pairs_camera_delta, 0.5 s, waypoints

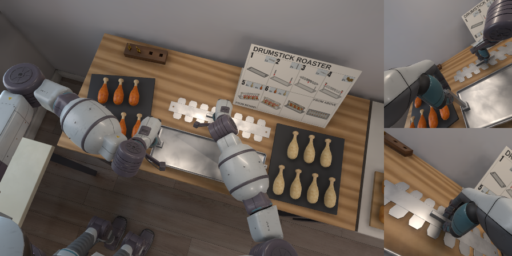R 121 -46 1254, 0 28 96, 27 -92 27, 8, tips 21 44 153, 33 72 155, 9 72 154. L -139 29 1069, 0 21 98, -21 96 -20, 0, tips 21 -43 153, 24 -72 155, 9 -56 79. Base. Camera 1216, 0 -28 -96

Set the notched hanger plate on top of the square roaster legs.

R: position x=+0 y=-7 z=-26 grip=-8 thumb thumb_x=+3 thumb_y=+24 thumb_z=-8 index index_x=-2 index_y=-12 index_z=-5 middle middle_x=-1 middle_y=-12 middle_z=-6 | L: position x=+0 y=+0 z=+0 grip=-1 thumb thumb_x=+3 thumb_y=-14 thumb_z=-4 index index_x=+2 index_y=+14 index_z=-5 middle middle_x=+0 middle_y=+0 middle_z=+0 | base forward=+0 left=+0 turn_left=+0.0
